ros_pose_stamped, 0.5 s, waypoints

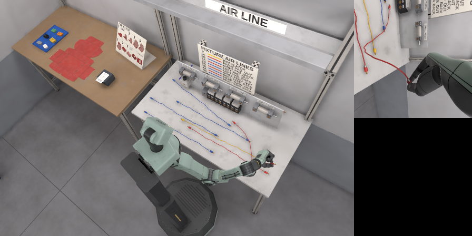R 525 -394 263, 41 -58 -71, 81 58 0, 1, tips 18 41 149, 22 67 150, 8 53 80, -13 50 71. Base. Camera -129 -599 1925, 24 46 -86, 73 -67 -15
pose: {position: {x: 0.5251, y: -0.3945, z: 0.2627}, orientation: {x: 0.421, y: 0.822, z: -0.175, w: 0.341}}
gripper: {position: 0.0005}
thumb: {thumb_x: 0.0180, thumb_y: 0.0405, thumb_z: 0.1489}
index: {index_x: 0.0217, index_y: 0.0672, index_z: 0.1504}
middle: {middle_x: 0.0084, middle_y: 0.0531, middle_z: 0.0800}
ring: {ring_x: -0.0135, ring_y: 0.0501, ring_z: 0.0712}
base: {forward: 0.0000, left: 0.0000, turn_left: 0.000}

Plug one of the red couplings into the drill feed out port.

pose: {position: {x: 0.5431, y: -0.3277, z: 0.2463}, orientation: {x: 0.320, y: 0.868, z: -0.130, w: 0.358}}
gripper: {position: 0.0000}
thumb: {thumb_x: 0.0190, thumb_y: 0.0491, thumb_z: 0.1469}
index: {index_x: 0.0227, index_y: 0.0593, index_z: 0.1481}
middle: {middle_x: 0.0084, middle_y: 0.0537, middle_z: 0.0775}
ring: {ring_x: -0.0135, ring_y: 0.0512, ring_z: 0.0687}
